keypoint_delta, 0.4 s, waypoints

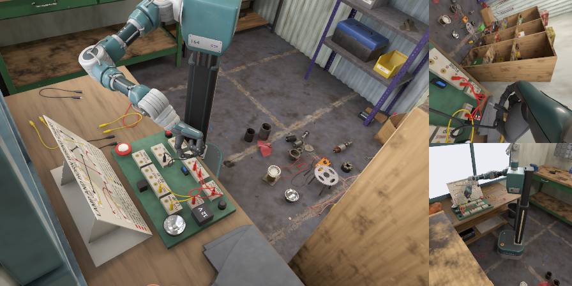R 40 814 653, 20 79 -58, 94 0 33, 1, tips 18 35 106, 20 56 108, 7 45 63, -10 43 56, -22 41 51. Base. Camera 1791, 10 74 67, 99 -14 0

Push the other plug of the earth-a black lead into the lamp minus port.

R456539464519474476511474474t501509495i501491495m500499501r500500500l500500500 B500500500
